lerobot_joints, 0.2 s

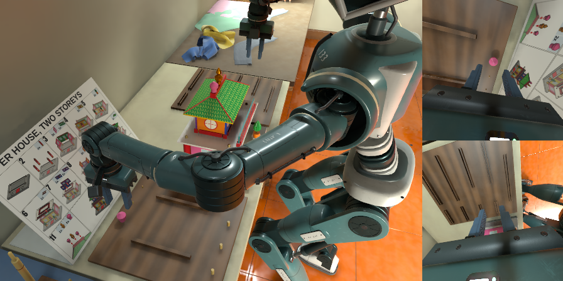R joints 113 49 -102 114 -74 89 -38, 402 -189 200, 0 0 -100, -98 -20 0, 30. L joints 95 72 -104 79 -87 81 -71, 462 502 78, 0 0 -100, 98 20 0, 46. Torso joints 300. Base. Camera -12 853 749, 38 -66 -65, -87 -49 0
{"right_j1.pos": 113.0, "right_j2.pos": 48.9, "right_j3.pos": -101.7, "right_j4.pos": 114.5, "right_j5.pos": -74.2, "right_j6.pos": 89.3, "right_j7.pos": -37.9, "right_grip.pos": 28, "left_j1.pos": 95.2, "left_j2.pos": 71.7, "left_j3.pos": -104.1, "left_j4.pos": 79.1, "left_j5.pos": -86.8, "left_j6.pos": 81.5, "left_j7.pos": -71.3, "left_grip.pos": 41, "t1.pos": 300.2, "forward.pos": 0.0, "left.pos": 0.0, "turn_left.pos": 0.0}

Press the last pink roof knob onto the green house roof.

{"right_j1.pos": 113.0, "right_j2.pos": 48.8, "right_j3.pos": -101.7, "right_j4.pos": 114.4, "right_j5.pos": -74.2, "right_j6.pos": 89.3, "right_j7.pos": -37.9, "right_grip.pos": 28, "left_j1.pos": 93.0, "left_j2.pos": 71.2, "left_j3.pos": -104.5, "left_j4.pos": 77.9, "left_j5.pos": -86.9, "left_j6.pos": 78.9, "left_j7.pos": -72.0, "left_grip.pos": 41, "t1.pos": 300.3, "forward.pos": 0.0, "left.pos": 0.1, "turn_left.pos": 0.0}
